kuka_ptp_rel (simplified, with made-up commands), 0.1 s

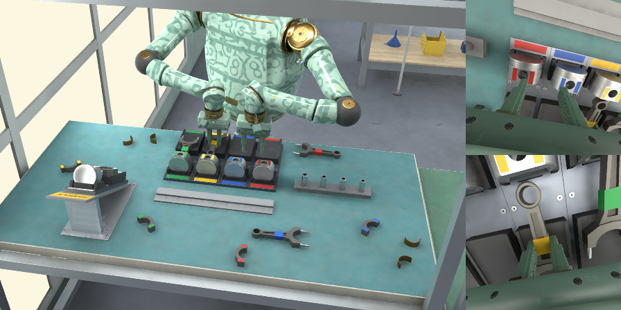R joints 73 6 -102 105 96 -100 -75, 294 39 62, 0 0 -100, 50 -87 0, 21. L joints 49 58 -61 134 107 -120 138, 321 236 134, 0 -1 -100, 49 -87 1, 50. Torso joints 399. Base. Camera 1541 1127 1152, -64 -51 -57, -63 78 1

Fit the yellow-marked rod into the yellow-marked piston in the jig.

R: PTP_REL {A1 -0.48, A2 0.33, A3 0.28, A4 -0.23, A5 -0.49, A6 0.55, A7 -0.85}
R: GRIP(0.0)
